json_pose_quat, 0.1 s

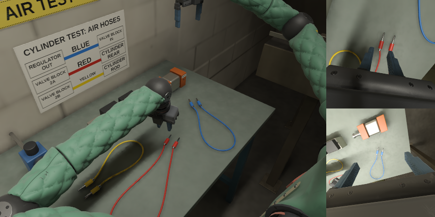R 817 -260 373, 0 0 -100, 0 -100 0, 110. L 614 52 105, 10 -23 -97, -91 -41 0, 33. Camera 102 510 783, 57 -50 -65, -66 -75 0
{"right": {"position": [0.817, -0.260, 0.373], "rotation": [0.000, 1.000, 0.000, -0.001], "gripper": 0.110}, "left": {"position": [0.614, 0.052, 0.105], "rotation": [0.068, 0.832, -0.540, 0.107], "gripper": 0.033}}

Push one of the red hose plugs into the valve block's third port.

{"right": {"position": [0.817, -0.259, 0.373], "rotation": [0.001, 1.000, 0.000, 0.000]}, "left": {"position": [0.611, 0.044, 0.076], "rotation": [0.073, 0.826, -0.549, 0.108]}}
